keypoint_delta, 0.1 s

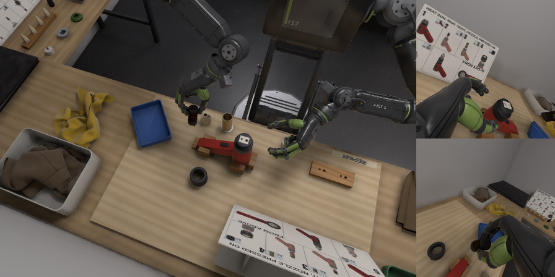R -75 730 435, -6 95 -30, -100 -5 4, 22, tips 15 27 124, 23 64 125, 6 63 125, -10 43 56, -22 42 51. L 160 777 359, -91 40 5, 5 -2 100, 63, tips 15 -7 125, 24 -85 126, 7 -87 126, -10 -40 66, -21 -39 59. Camera 962, -4 91 42, 100 4 0

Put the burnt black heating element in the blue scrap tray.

R460521537476489471506490474t501519495i499490497m499491496r500500500l501499500 L508483514516537482525541502t500493499i500504500m500505500r500500501l500500501
